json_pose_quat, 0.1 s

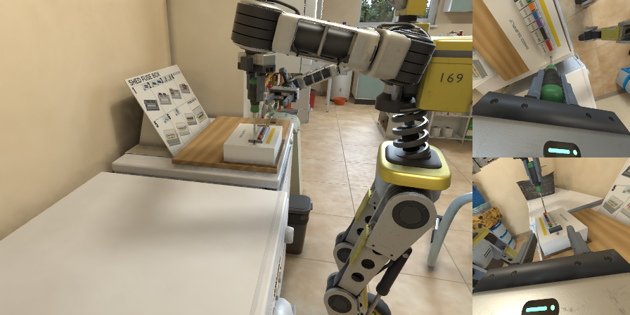R 425 -206 998, 6 99 -14, 100 -6 0, 60. L 407 82 1081, 0 0 -100, -87 49 0, 29. Base. Camera 100 948 1277, 36 -85 -39, -92 -39 -1
{"right": {"position": [0.425, -0.206, 0.998], "rotation": [0.450, -0.549, -0.517, -0.478], "gripper": 0.060}, "left": {"position": [0.407, 0.082, 1.081], "rotation": [0.002, -0.506, 0.863, 0.001], "gripper": 0.029}, "base": [0.000, 0.000, 0.000]}

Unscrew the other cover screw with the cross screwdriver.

{"left": {"position": [0.407, 0.082, 1.079], "rotation": [0.002, -0.695, 0.719, 0.002], "gripper": 0.019}}
